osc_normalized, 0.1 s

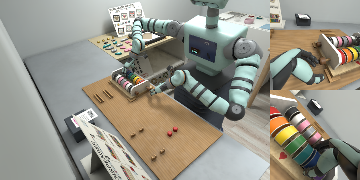R 447 -301 55, 0 0 -100, 100 0 0, 51, tips 12 7 105, 20 71 105, 6 70 105. L 427 -68 49, -17 -74 -65, -97 0 26, 30, tips 13 -18 104, 20 -61 105, 5 -61 106. Base. Camera 985 545 704, -44 -65 -62, -80 60 -6

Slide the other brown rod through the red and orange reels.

[0.000, 0.000, 0.000, 0.000, 0.000, 0.000, 0.09, 0.000, 0.000, 0.000, 0.000, 0.000, 0.000, 0.000, 0.000, 0.000, 0.000, 0.000, 0.000, 0.000, 0.000, 0.000, 0.26, 0.000, 0.000, 0.000, 0.000, 0.000, 0.000, 0.000, 0.000, 0.000, 0.000, 0.000, 0.000]
